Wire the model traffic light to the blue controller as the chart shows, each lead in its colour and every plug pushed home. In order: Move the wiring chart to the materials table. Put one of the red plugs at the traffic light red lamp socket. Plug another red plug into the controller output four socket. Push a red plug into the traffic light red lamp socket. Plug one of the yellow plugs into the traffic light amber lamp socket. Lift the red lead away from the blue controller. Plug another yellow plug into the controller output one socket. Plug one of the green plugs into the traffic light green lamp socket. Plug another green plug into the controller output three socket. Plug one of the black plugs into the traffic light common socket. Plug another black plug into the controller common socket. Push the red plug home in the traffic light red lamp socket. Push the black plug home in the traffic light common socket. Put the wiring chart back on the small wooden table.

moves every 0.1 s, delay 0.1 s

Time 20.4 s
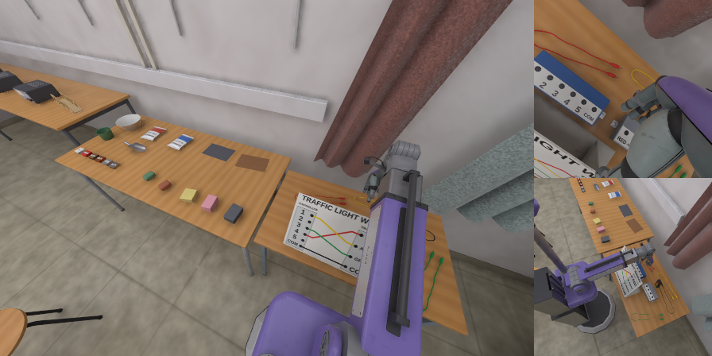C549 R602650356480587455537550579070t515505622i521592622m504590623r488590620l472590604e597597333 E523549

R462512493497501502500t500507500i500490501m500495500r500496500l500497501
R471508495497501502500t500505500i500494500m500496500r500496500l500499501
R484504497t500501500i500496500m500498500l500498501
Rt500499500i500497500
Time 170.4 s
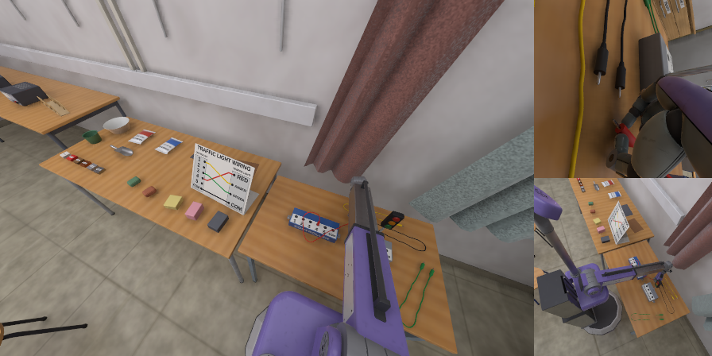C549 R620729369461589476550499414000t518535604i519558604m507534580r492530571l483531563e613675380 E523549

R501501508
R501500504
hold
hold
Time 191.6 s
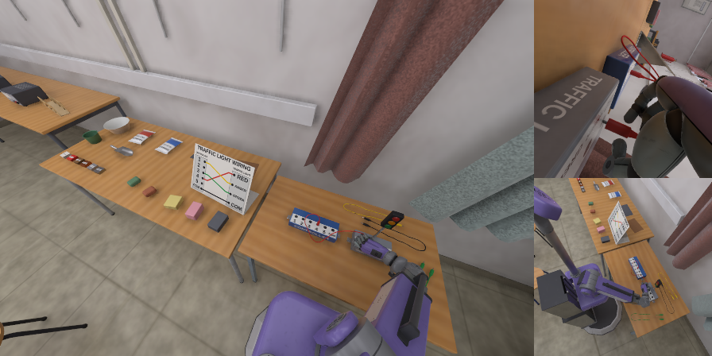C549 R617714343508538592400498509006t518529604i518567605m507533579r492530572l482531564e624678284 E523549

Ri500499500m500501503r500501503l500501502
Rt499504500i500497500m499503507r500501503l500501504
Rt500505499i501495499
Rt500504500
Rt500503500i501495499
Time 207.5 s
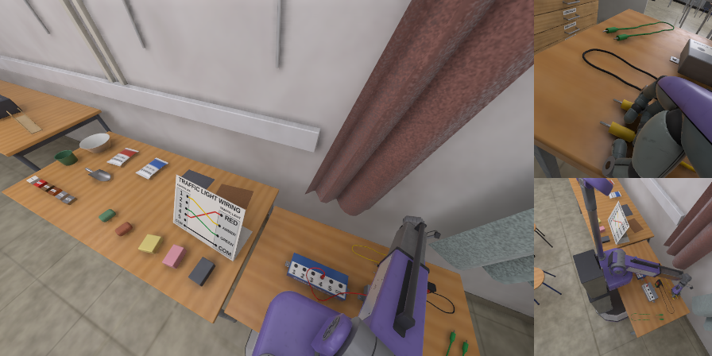C549 R680733311537592487467500406008t517528604i518567605m506536586r492531578l482533570e650679329 E523549

hold
hold
hold
R500500500
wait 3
Rt500504500i500497500
Rt500505500i500495500
hold
Ri501495499
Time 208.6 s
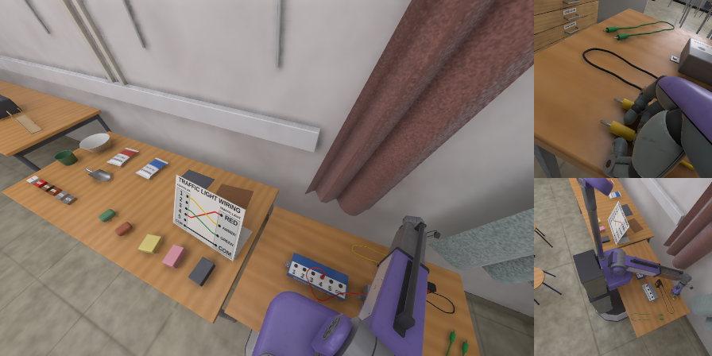C549 R680733311537592487467500406004t517531604i518565605m506536586r492531578l482533570e650679329 E523549

Rt500502500i501495499
Ri501495499
Rt500502500i501495499
Rt500499499i500499499
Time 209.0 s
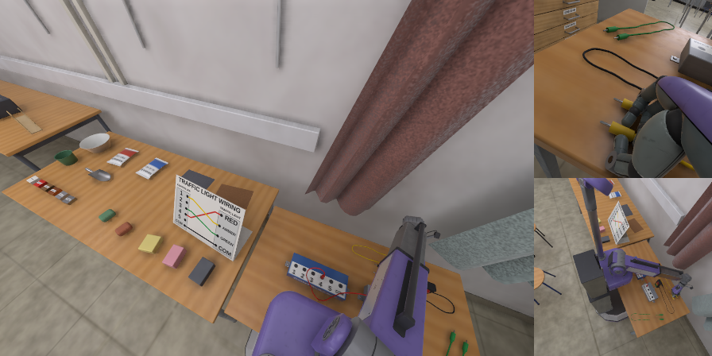C549 R680733311537592487467500406000t517534604i519559604m506536586r492531578l482533570e650679329 E523549

R500500499t500502498i500498498m500499497r500499496l501499498
Rm500498496l501499496
Rt501504499i501497499m500498496r500499496
R499500500m500498496r500499496l501499496
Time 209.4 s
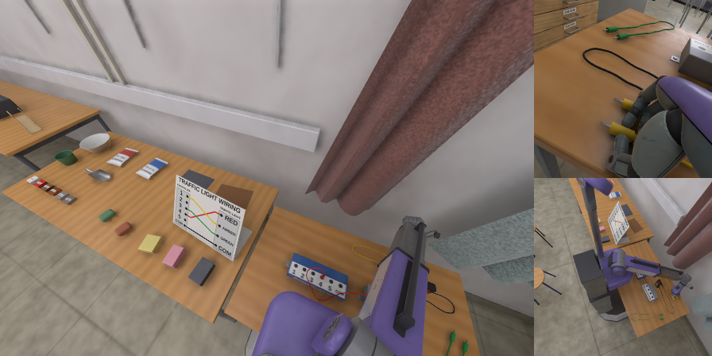C549 R680733311537592487467500406000t517534603i519558603m507535584r492531576l482532568e650679329 E523549

Rm500498496r500499496l501500496
R500501499m500499496r500499496
R500501499i500496498m500499496r500499496l501500497
hold
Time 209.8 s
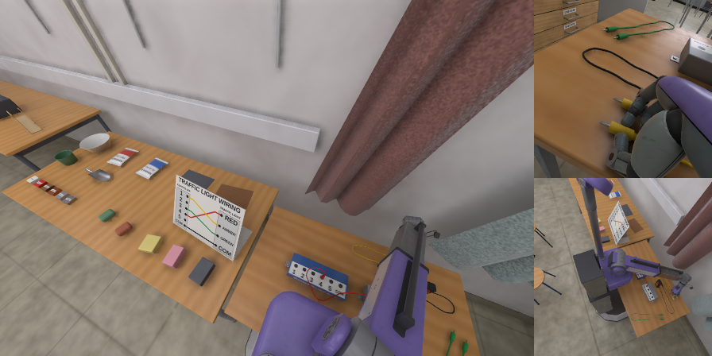C549 R680733311537592487467500406000t518536604i520558604m507533580r492530572l483531563e650679329 E523549

Rt499501499m500500497r500500497
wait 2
R500497500
R500494500
R500489500
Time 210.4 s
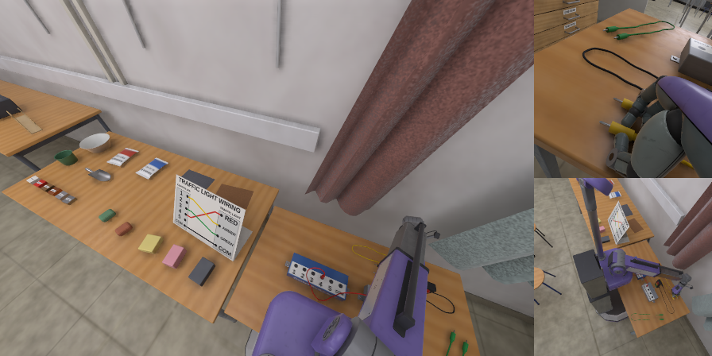C549 R680733311537592487467500406000t518535604i519558604m507533576r492529569l483531561e650679329 E523549

R499486500
R494485503502500501500
R486486508505499501500
R476484514509499503500
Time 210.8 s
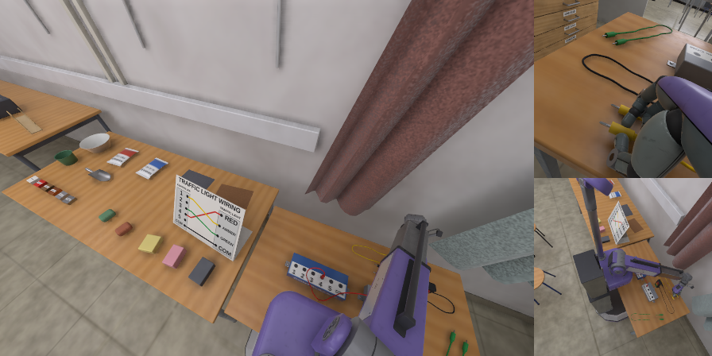C549 R679729312537592488467501406000t518536604i519558604m507533576r492529569l483531561e650675329 E523549

R469480519512499504500
R466477521514499505500
R465476521514498505500
R465476522515498505500
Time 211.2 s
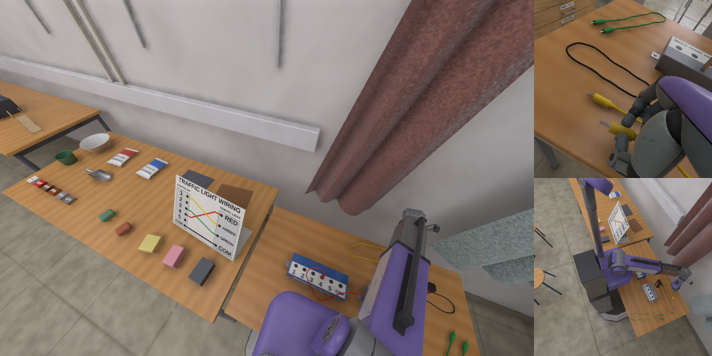C549 R669722319533594501468512406000t518536604i519558604m507533576r492529569l483531561e641664329 E523549

R464477522515498505500
R464478522515498505500
R465477522514498505500
R465476522514498506500
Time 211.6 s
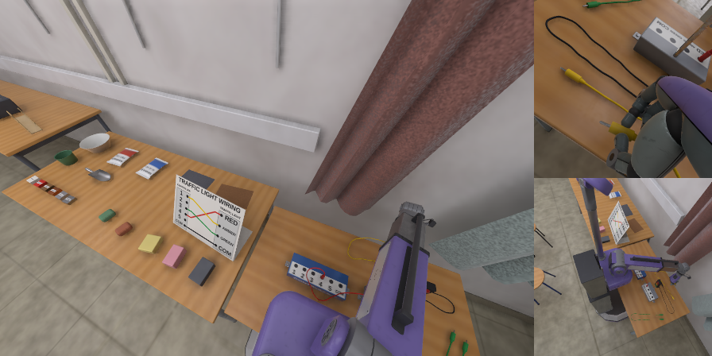C549 R655713328527594520469528409000t518536604i519558604m507533576r492529569l483531561e630652327 E523549

R465477521515498506500
R464477521515498506500
R463477521515498506500
R463477521515498506500
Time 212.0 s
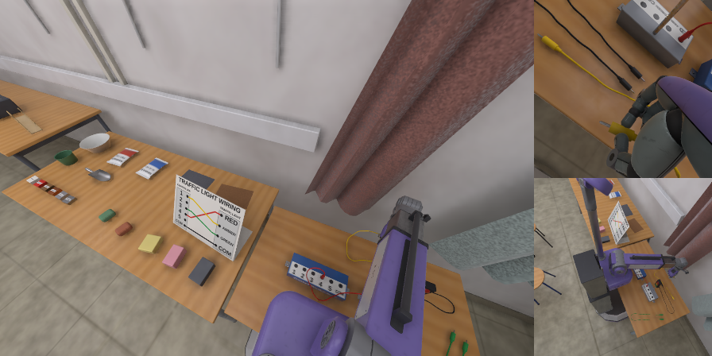C549 R641704337520590538468543415000t518536604i519558604m507533576r492529569l483531561e621642324 E523549

R464477521515498506500
R464476521516498506500
R465477520515498506500
R465477520515498506500
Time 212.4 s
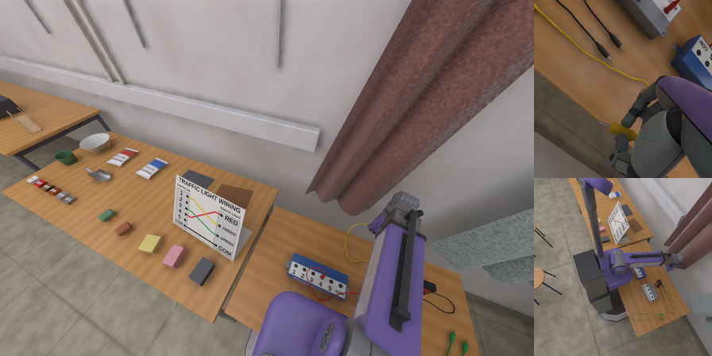C549 R626695346513583555467556424000t518536604i519558604m507533576r492529569l483531561e611635321 E523549

R465478520515498506500
R470481517513498505500
R478486512510498504500
R488492506
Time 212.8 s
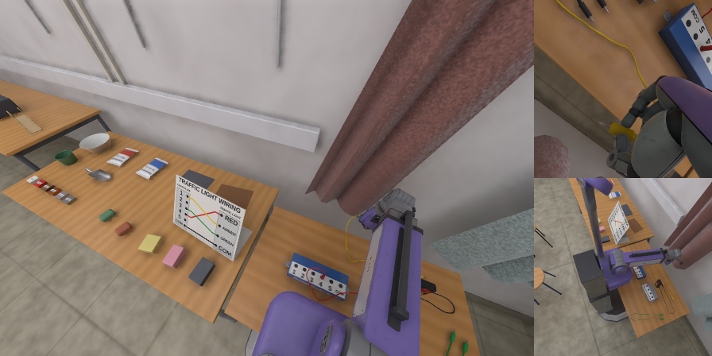C549 R613687354506572569464566434000t518536604i519558604m507533576r492529569l483531561e603629318 E523549

hold
hold
hold
R501499499501500500500
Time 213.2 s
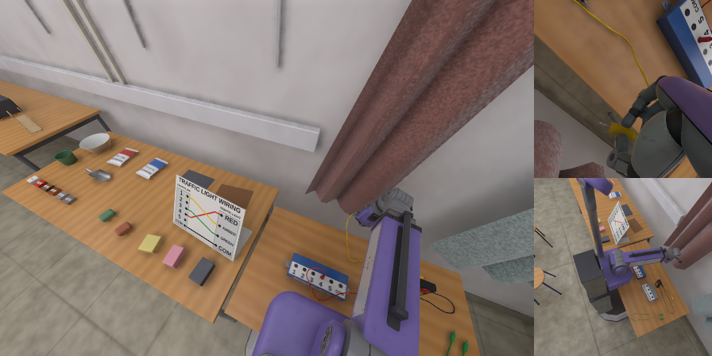C549 R610685356504569572464568437000t517536604i519558604m507533576r492529569l483531561e601628317 E523549

B494500500
B483499500
B471498500
R499498497 B460497500
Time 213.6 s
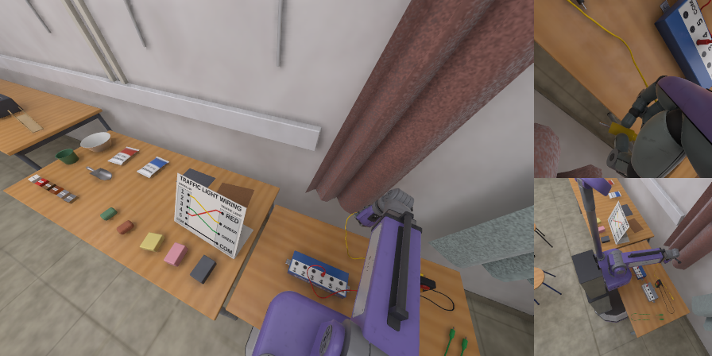C549 R612687355504568573464569437000t517536604i519558604m507533576r492529569l483531561e604630317 E523549

B450496500
B442496500
B438495501
B434495501
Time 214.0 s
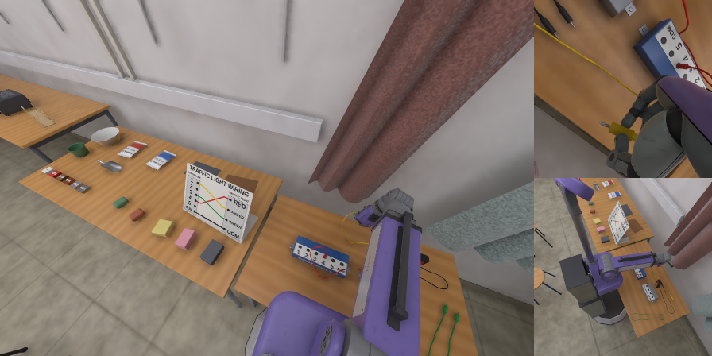C550 R614687352505568573463569438000t517536604i519558604m507533576r492529569l483531561e605630315 E523549

B432495500
B434496500
B439496500
B445496500
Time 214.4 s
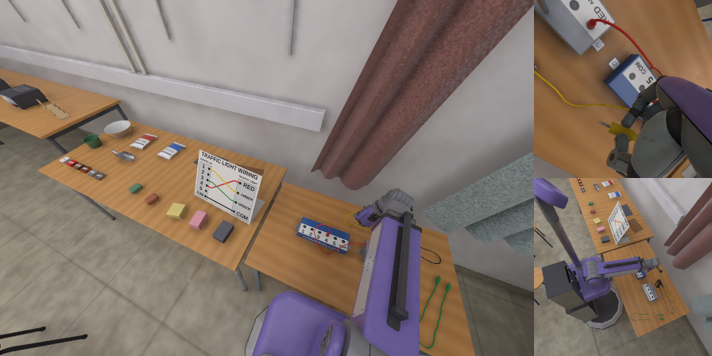C549 R610684352505568573463569438000t517536604i519558604m507533576r492529569l483531561e602628316 E523549

B452496501
B462497501
B474498500
B486499500
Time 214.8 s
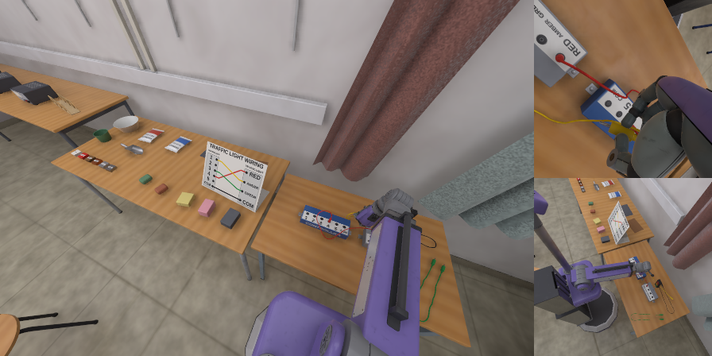C549 R610684355505568573463569438000t517536604i519558604m507533576r492529569l483531561e601628318 E523549

hold
hold
hold
hold
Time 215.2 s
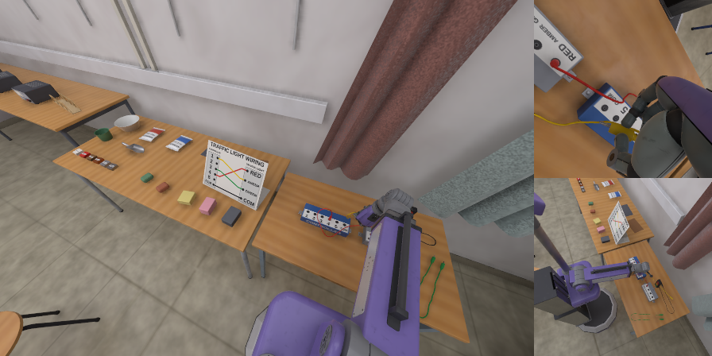C549 R613687353504568573463569438000t517536604i519558604m507533576r492529569l483531561e604630313 E523549

R501499498
R504499496501502503500
R509499493502505506500
R514499489504509509500
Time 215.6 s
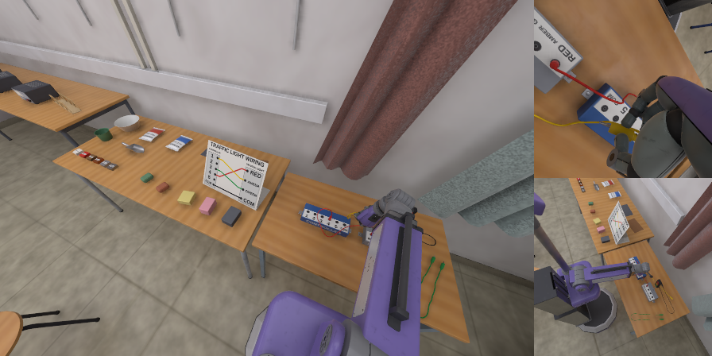C549 R614687352504568573461569439000t517536604i519558604m507533576r492529569l483531561e605630313 E523549

R517500486505511512500
R518500484506512514500
R518501483506512514500
R516501482506511514500
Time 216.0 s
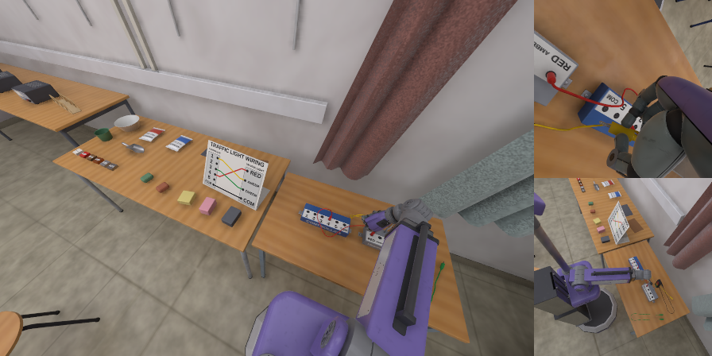C549 R621686347504564577442564450000t517536604i519558604m507533576r492529569l483531561e614632306 E523549

R515501482507511514500
R515500483507511514500
R515501484507511514500
R515502484507511515500
